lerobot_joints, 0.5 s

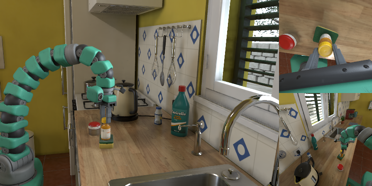R joints 37 1 -15 18 30 34 128, 447 -96 127, -1 -1 -100, 41 -91 0, 38. Torso joints 132. Camera 291 -1172 496, 28 94 -22, 96 -28 3
{"j1.pos": 36.9, "j2.pos": 1.5, "j3.pos": -15.2, "j4.pos": 18.2, "j5.pos": 30.2, "j6.pos": 33.6, "j7.pos": 127.6, "grip.pos": 34, "t1.pos": 132.0}

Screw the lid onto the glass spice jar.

{"j1.pos": 28.1, "j2.pos": 2.2, "j3.pos": -10.1, "j4.pos": 18.7, "j5.pos": 19.4, "j6.pos": 32.6, "j7.pos": 85.3, "grip.pos": 0, "t1.pos": 132.1}
